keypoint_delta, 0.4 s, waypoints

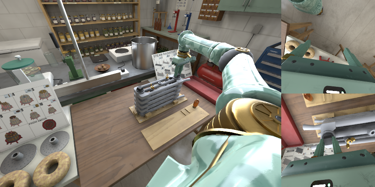R 247 368 637, 0 100 0, -82 0 -57, 25. L -436 293 -219, 1 100 0, -69 1 -73, 110. Base. Head -46 40. Camera 582, 0 65 76, 100 0 0

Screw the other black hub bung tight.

R502500500479501467515500531 L502499500497500500498501499 B500500500
